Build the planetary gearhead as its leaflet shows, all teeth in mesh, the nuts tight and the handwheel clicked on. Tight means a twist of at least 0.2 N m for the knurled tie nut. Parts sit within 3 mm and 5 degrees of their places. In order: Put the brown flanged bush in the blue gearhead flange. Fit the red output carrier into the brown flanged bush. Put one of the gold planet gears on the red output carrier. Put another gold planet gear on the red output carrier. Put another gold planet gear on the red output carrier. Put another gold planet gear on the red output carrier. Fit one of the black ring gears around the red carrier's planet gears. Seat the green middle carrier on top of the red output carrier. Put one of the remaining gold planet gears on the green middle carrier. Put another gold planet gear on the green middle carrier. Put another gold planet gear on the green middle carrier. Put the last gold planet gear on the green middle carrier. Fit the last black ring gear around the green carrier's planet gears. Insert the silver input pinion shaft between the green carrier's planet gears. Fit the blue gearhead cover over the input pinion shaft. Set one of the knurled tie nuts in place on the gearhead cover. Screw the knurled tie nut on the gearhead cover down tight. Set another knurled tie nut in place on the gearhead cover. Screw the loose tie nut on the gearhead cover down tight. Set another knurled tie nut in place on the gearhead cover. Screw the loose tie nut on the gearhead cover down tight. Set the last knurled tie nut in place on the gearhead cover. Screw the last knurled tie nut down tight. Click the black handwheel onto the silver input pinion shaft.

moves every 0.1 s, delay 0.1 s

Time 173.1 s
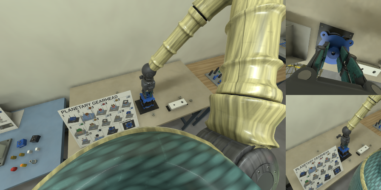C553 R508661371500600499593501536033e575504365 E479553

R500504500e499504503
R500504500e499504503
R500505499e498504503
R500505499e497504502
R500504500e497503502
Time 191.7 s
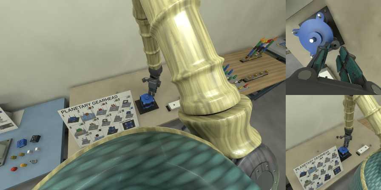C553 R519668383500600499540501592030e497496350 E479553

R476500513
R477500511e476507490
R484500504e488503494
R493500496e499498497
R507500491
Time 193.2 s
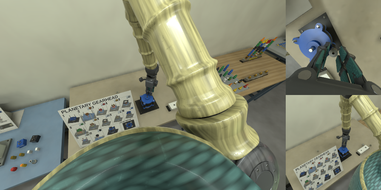C553 R514668384500600499540501591028e491498347 E479553

R501500500500500500471
hold
hold
hold
R500500500500504500500
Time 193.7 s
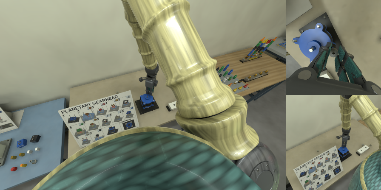C553 R514668384500600499540501592022e490498347 E479553

R500500500500523500500
R500500500500543500500e472511489
R500500500500550499500e469513488
R500500500500548499500e473512489
R500500500500546499500e487506494
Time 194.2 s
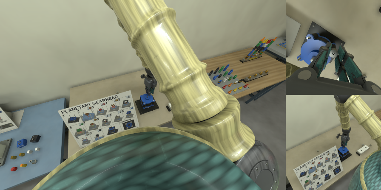C553 R514668384500600499585501552021e481502343 E479553

R500500500500546499500e492504496
R500500500500541500500e499500500
R500500500500524500500
R500500500500509500500e502500501
hold
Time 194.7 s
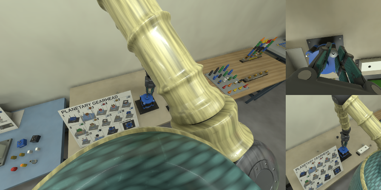C553 R514668384500600499600500494021e477504342 E479553

hold
R500500500500501500510
R500500500500501500506
hold
hold
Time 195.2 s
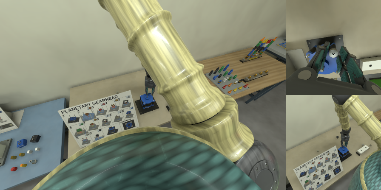C553 R514668384500600499600500492029e478503342 E479553

R500497500
R500489500e507489496
R502481499e515479495
R508477500500499500500e521476495
R517481501500497500513e527479501
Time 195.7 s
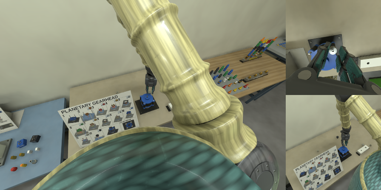C553 R515662384500600499600500492027e481499341 E479553

R531492503500495500500e537487514
R543504504500493500500e547494526
R550514504499492500500e555502533
R553518504500492500500
R551520503500492500500
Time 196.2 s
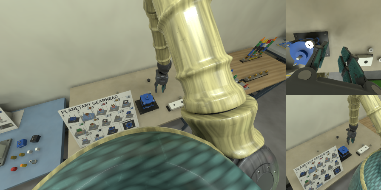C553 R535663386500600499600500503040e504492350 E479553

R551521503500491500500e562512529
R549521503500491499500e564513525
R551522504501491499500e562515521
R551522504501492500500e558517517
R549521503500492500500e555518514
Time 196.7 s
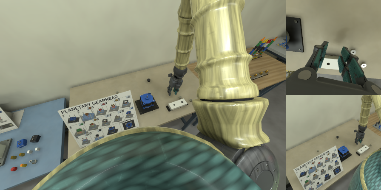C553 R563675388500600499598500520040e538499365 E479553

R543518503500492499500
R535516502501494499500
R524513501501496499500
R514508500500497500500
R505503500
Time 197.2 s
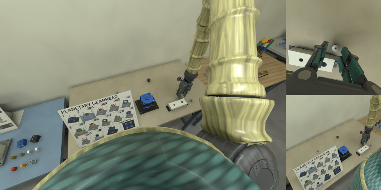C553 R582684389500600499595500531040e561508370 E479553

hold
hold
hold
hold
R500506501
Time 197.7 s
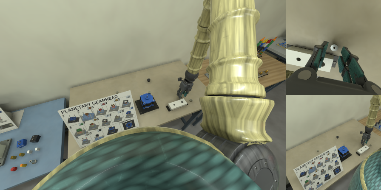C553 R583684389500600499595501532040e563509371 E479553

R500513502501500499500
R500516502
R500515501
R500512500
R500508499
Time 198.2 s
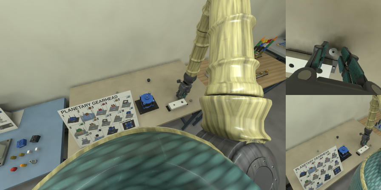C553 R583691390501600499595500532040e565515373 E479553

hold
hold
R499499500500500500460
hold
hold
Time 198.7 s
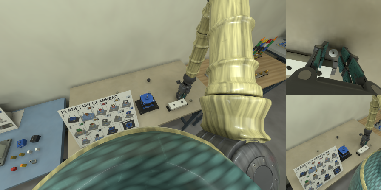C553 R583693390501600499595500532036e567517374 E479553

hold
hold
hold
R499491499e501492496
R498482499500499500500e496484493
R495476497500497500500e487479491
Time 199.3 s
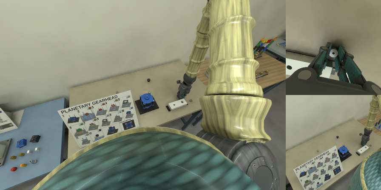C553 R583692389501600500595499532021e567515373 E479553

R488473495500493500500
R476473491500483500500
R466475488500473500500
R462479485499469500500
R460480484499469500500
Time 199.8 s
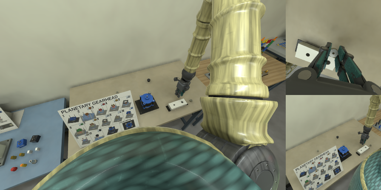C553 R574678386500600500584499555021e559502367 E479553

R459481485500469500500e468480487
R459481485500469500500
R459481484499469500500
R459481484499469500500
R459481484500469501500e466482480
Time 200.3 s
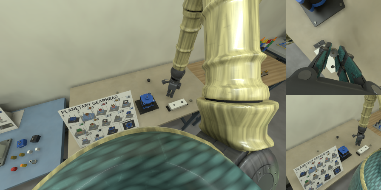C553 R552668378501600500538500593021e542491359 E479553

R458482484500469501500e465483479
R458485484499469500500e467486480
R458488484499468500500e466489480
R456491484499468501500e468491481
R456494483499469501500e469494482
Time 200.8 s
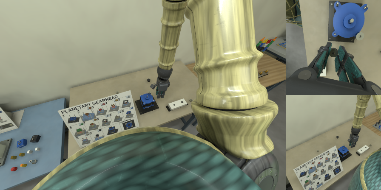C553 R529659369501600500479500598021e522483348 E479553

R457498483500470501500e471497486
R459501484500471501500e472501489
R466506487499477501500e479505496
R474512491499485501500
R486514496500493501500
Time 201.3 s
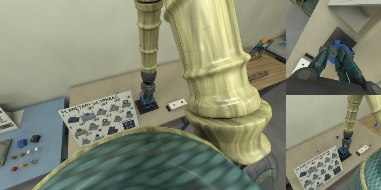C553 R507659361501600499431501572021e505482340 E479553

R496512499
R500507499
hold
hold
hold
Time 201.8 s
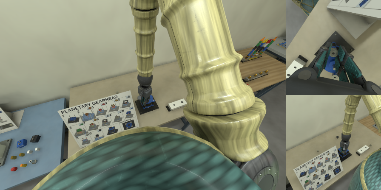C553 R503664359500600499427501568021e504486344 E479553

hold
R499501501
R498503501
R499504500
R500504500
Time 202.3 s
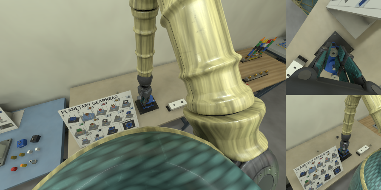C553 R502664360500600499427501568021e504487345 E479553

R500503500
R500504500
R499504500
R499503500500504500500
R499501500500523500500
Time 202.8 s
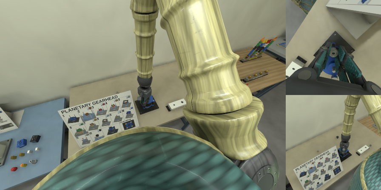C553 R502667360500600499427501568021e504489347 E479553

R500499500500498500500
R500499500500483500500
hold
hold
hold
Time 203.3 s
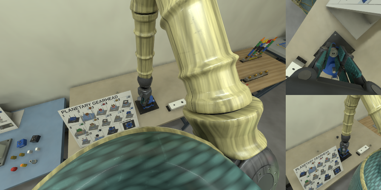C553 R503667359500600499427501568021e504489347 E479553

hold
R499500500500523500500
R499500500500546500500
R499500500500553500500e491500496
R499500500500554499500e488501494
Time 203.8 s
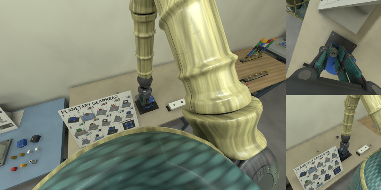C553 R502667360500600499454501589021e503489347 E479553

R499500500500554499500
R499500500500550500510
R499500500500530500506
R500500501500510499500
hold
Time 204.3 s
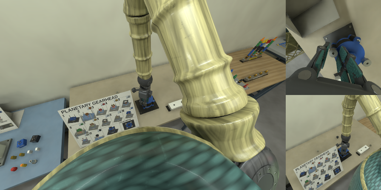C553 R502667359500600499540501592028e496490343 E479553

hold
hold
R500500499
hold
R495499503
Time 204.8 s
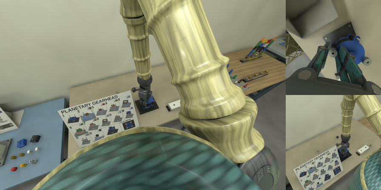C553 R503667360501600499541501591028e493490342 E479553

R486499509
R483500507
R489500500501500500500
R501500493
R516500490
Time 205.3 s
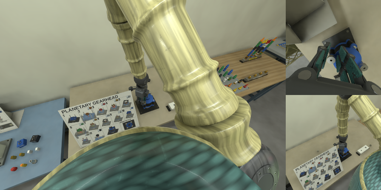C553 R498667362501600500541500591028e485492337 E479553

R522500488
R521500488
R518500490
R514500495
R507500503
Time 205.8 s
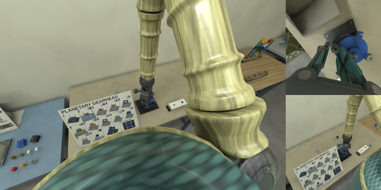C553 R507667357501600500541500591028e514489351 E479553

R493500507
R481500510e439504474
R477500512e440507472
R478500512500500500500
R483500506
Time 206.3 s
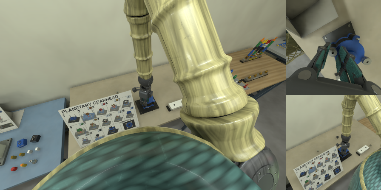C553 R503667360500600499541501591028e494490342 E479553

R490500498
R503500492
R516500490
R523500487e564492534
R524500486e572496535
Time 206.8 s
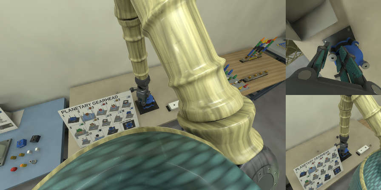C553 R501667360501600500540500592028e493490341 E479553

R519500492
R511501499
R497500506
R484500509
R477500512
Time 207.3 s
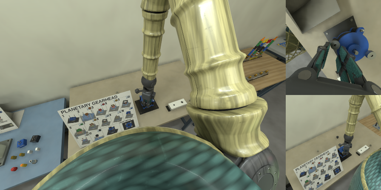C553 R507667358500600499540501592028e510489350 E479553

R476500512
R480500507
R489500500
R501500493
R515500490e542492523
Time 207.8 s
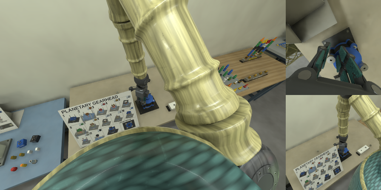C553 R498667362501600499540500592028e485492337 E479553

R522500487
R524500487
R520500491e558498525
R513500498e515500506
R500500505e478500492
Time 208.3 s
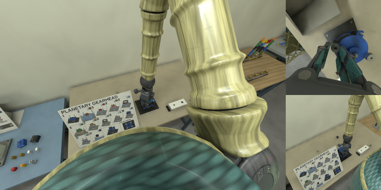C553 R507667357500600500540500592028e514489351 E479553

R485500509e448502479
R477500512e435505471
R476500512
R479500508
R488500501
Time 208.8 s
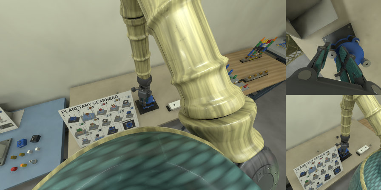C553 R501667361500600499540501592028e491491341 E479553

R500500494
R513500490
R522500487
R525500486
R521500491
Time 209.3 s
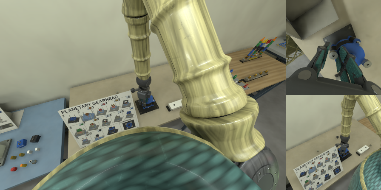C553 R503667359500600500540500592028e501490346 E479553

R513500498
R500500504
R484500506e451501481
R480500506e452502480
R489500503e472502487
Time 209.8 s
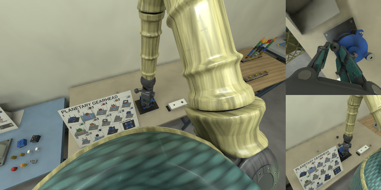C553 R506667359500600500540501592028e507490349 E479553

Re494501497
R502500500
hold
hold
hold
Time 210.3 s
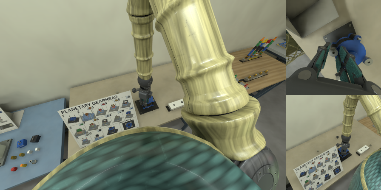C553 R503668359500600499540501591028e500490346 E479553

R490499506
R482499511
R483499505
R492500497
R509500491
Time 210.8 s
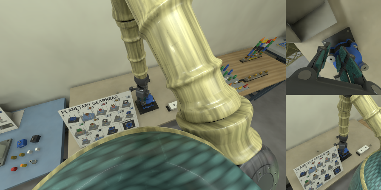C553 R498667362500600499540501592028e487492339 E479553

R521500488
R525500486
R523500487
R516500495
R506500503
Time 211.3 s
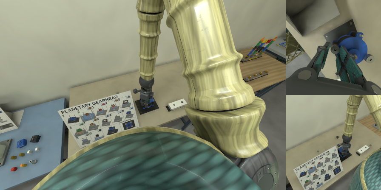C553 R506667357500600500540500592028e513489351 E479553

R491500507
R479500510
R475500512e430508467
R477500511e445509471
R485500503e474505485
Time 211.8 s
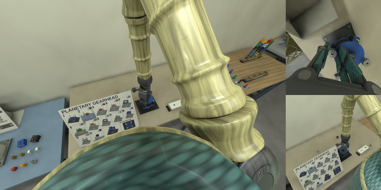C553 R501667361500600499540501592028e492491342 E479553

R495500496e502499500
R508500491e530493516
R519500489e554492528
R525500486e570493535
R524500487e567497531
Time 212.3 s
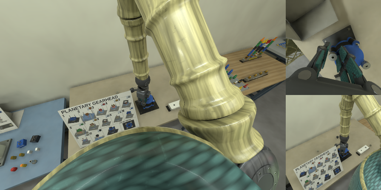C553 R501667359501600500540500592029e496490343 E479553

R517500494
R506500503
R490500508
R479500511
R476500512
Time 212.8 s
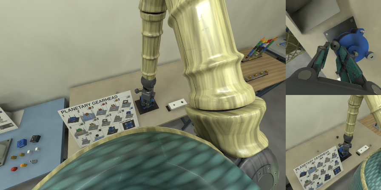C553 R506667358500600499540501592028e508490350 E479553

R477500511
R484500504
R494500496
R508500491
R519500488
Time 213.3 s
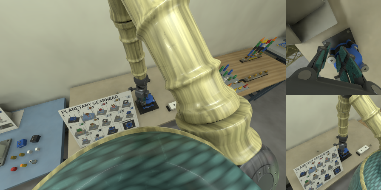C553 R498668361501600500540500592029e487492339 E479553

R524500486
R524500487
R516500495
R506500503
R491500507e457501483
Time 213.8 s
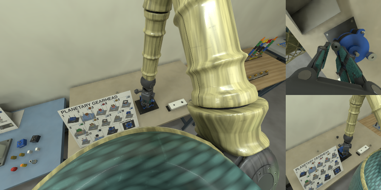C553 R507668357500600500540500592028e515490352 E479553

R480500510e440503475
R476500512e436506471
R476500511e449507474
R483500504e477503487
R494500497e504498501
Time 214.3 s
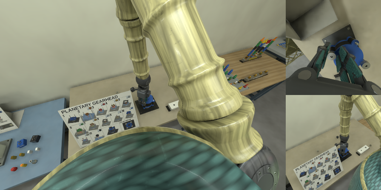C553 R499668362501600499540501592028e488492340 E479553

R510500493e530494516
R519500492e545494524
R515500494e536496519
Re516498508
Re502500501
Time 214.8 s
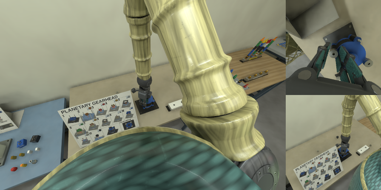C553 R502668359500600499540500592028e498490345 E479553

R498499500500500500472
R500500500
Re499500500
Re498500499
R499500499500504499500e498500499
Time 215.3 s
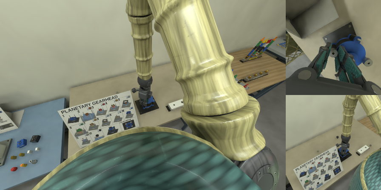C553 R502668359500600499540501592021e499490346 E479553

R499500499500523500500e488501494
R499500500500543500500e472504486
R499500500500552500500
R499500500500550499500
R499500500500533500500
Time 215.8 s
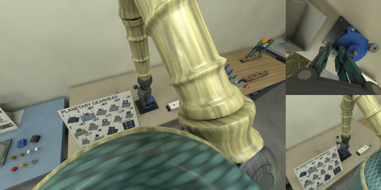C553 R502668359500600499581500558021e490492341 E479553

R499500500500514500500
hold
hold
R499500500500523500500e494502498
R499500500500542500500
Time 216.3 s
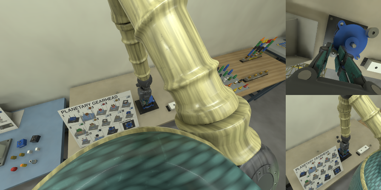C553 R503668359500600499594500533021e484493338 E479553

R499500500500533500500
R499500499500513500500
hold
hold
R499500500499517500500e516496509
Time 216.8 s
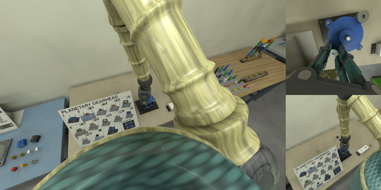C553 R503668359500600500600500492021e481494336 E479553

R499500500499531500500e527494515
R499500500500525501500
R499500500500514501500
R499500500500507500500
hold
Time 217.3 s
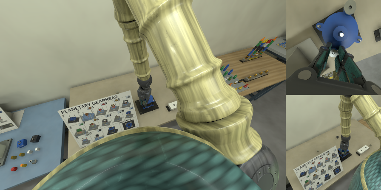C553 R502668359500600499592500460021e486492339 E479553

hold
R500500500500500500500
hold
hold
hold
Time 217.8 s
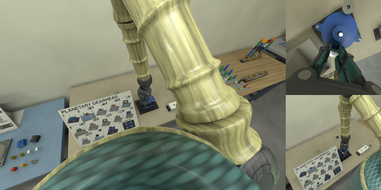C553 R503668359501600499591499458021e486493339 E479553

hold
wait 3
R500500500500500500510
R500500500500500500505
hold
hold
